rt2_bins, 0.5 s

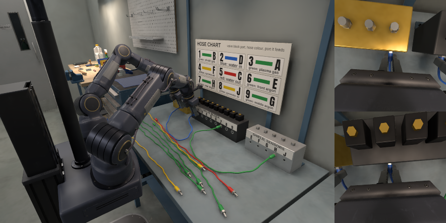R 636 125 59, 33 0 -95, 0 -100 0, 12. L 635 275 58, 33 0 -94, 0 -100 0, 12. Base. Camera -25 -769 575, 43 81 -41, 87 -49 -7

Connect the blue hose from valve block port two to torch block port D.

0 124 127 128 128 128 128 255 124 128 127 128 128 128 255 129 128 128
